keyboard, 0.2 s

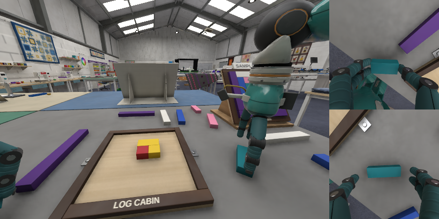R 197 169 218, 0 100 0, 52 0 85, 114, tips 0 -66 146, 12 65 147, -12 65 147. L -267 168 89, 11 99 -9, 64 0 77, 55, tips 0 37 145, 12 -35 147, -12 -35 147. Base. Camera 216, 0 33 94, 100 0 0

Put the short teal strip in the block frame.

L> d25 r12 w22 q6 x15
